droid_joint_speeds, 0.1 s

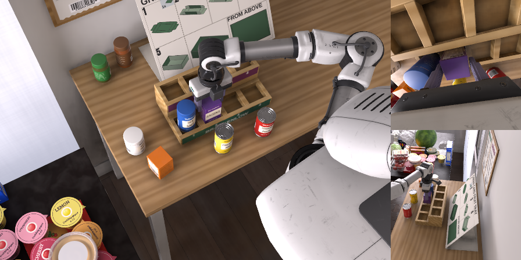R joints 64 103 -86 123 -77 86 66, 638 -9 912, 0 0 -100, -12 -99 0, 61. Torso joints 586. Base. Camera 71 437 2067, 39 -27 -88, -57 -82 0

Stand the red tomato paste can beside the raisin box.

[0.02, 0.13, 0.22, -0.07, 0.23, 0.13, -0.05, 0.45, 0.000, 0.000, 0.000, 0.00]
